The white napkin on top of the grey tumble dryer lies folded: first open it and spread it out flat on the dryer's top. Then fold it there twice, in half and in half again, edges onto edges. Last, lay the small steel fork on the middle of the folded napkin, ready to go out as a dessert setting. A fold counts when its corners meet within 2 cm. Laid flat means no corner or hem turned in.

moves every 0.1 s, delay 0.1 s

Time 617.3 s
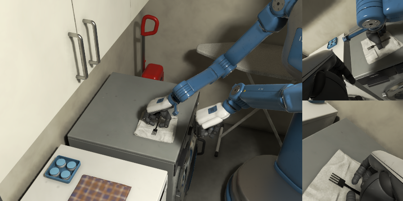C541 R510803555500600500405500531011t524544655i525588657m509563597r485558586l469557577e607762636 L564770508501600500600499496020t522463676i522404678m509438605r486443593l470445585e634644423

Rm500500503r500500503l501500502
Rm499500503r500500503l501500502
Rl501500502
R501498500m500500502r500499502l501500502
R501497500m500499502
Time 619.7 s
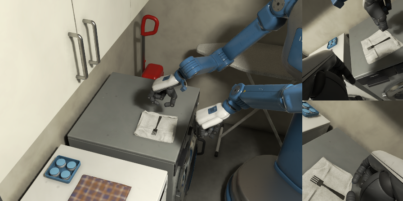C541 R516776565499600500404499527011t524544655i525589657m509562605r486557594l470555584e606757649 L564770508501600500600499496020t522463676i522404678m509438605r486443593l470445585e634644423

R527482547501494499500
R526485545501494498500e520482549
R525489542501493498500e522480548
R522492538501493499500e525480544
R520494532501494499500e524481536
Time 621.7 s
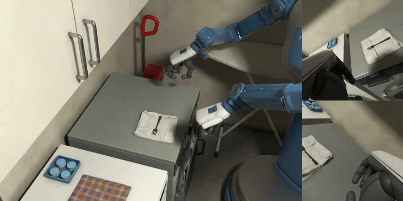C541 R540765607500600500400500504011t524544655i525589657m509562605r486557594l470555584e633740694 L564770508501600500600499496020t522463676i522404678m509438605r486443593l470445585e634644423

done
